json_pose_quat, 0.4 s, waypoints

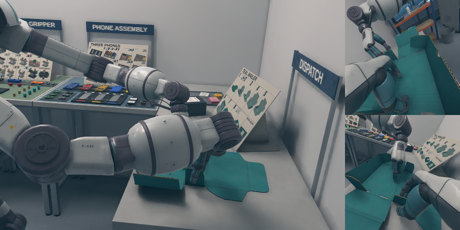R 813 -98 903, -26 5 -97, 23 97 -2, 32, tips 22 32 153, 29 84 154, 6 84 154. L 758 82 867, 1 -3 -100, -21 98 -3, 40, tips 21 -18 145, 22 -101 150, 9 -54 93. Base. Camera 705 -994 1447, 2 93 -36, 100 -1 4
{"right": {"position": [0.813, -0.098, 0.903], "rotation": [0.130, -0.118, -0.984, -0.008], "gripper": 0.032, "thumb": [0.022, 0.032, 0.153], "index": [0.029, 0.084, 0.154], "middle": [0.006, 0.084, 0.154]}, "left": {"position": [0.758, 0.082, 0.867], "rotation": [0.005, -0.107, 0.994, -0.016], "gripper": 0.040, "thumb": [0.021, -0.018, 0.145], "index": [0.022, -0.101, 0.150], "middle": [0.009, -0.054, 0.093]}, "base": [0.000, 0.000, 0.000]}

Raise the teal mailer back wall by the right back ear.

{"right": {"position": [0.814, -0.099, 0.901], "rotation": [0.132, -0.118, -0.984, -0.008], "gripper": 0.021, "thumb": [0.022, 0.036, 0.153], "index": [0.029, 0.077, 0.154], "middle": [0.006, 0.076, 0.154]}, "left": {"position": [0.756, 0.081, 0.852], "rotation": [0.000, -0.104, 0.995, -0.001], "gripper": 0.045, "thumb": [0.021, -0.017, 0.145], "index": [0.022, -0.111, 0.151]}}
